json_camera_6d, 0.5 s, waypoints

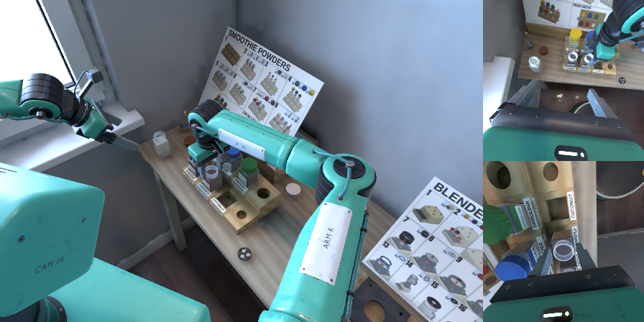R -91 28 930, -2 66 75, -77 47 -43, 51. L -302 -72 795, 47 28 84, 58 62 -53, 103. Base. Camera 1624, 2 -66 -75
{"right": {"position": [-0.091, 0.028, 0.930], "rotation": [0.642, 0.585, -0.497, -0.767, 0.473, -0.434], "gripper": 0.051}, "left": {"position": [-0.302, -0.072, 0.795], "rotation": [0.665, -0.736, -0.126, 0.582, 0.616, -0.530], "gripper": 0.103}, "base": [0.000, 0.000, 0.000]}

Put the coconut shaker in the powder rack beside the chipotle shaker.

{"right": {"position": [-0.055, 0.013, 0.861], "rotation": [0.673, 0.565, -0.478, -0.740, 0.490, -0.462], "gripper": 0.052}, "left": {"position": [-0.294, -0.098, 0.813], "rotation": [0.587, -0.806, 0.078, 0.751, 0.506, -0.423], "gripper": 0.093}, "base": [0.000, 0.000, 0.000]}
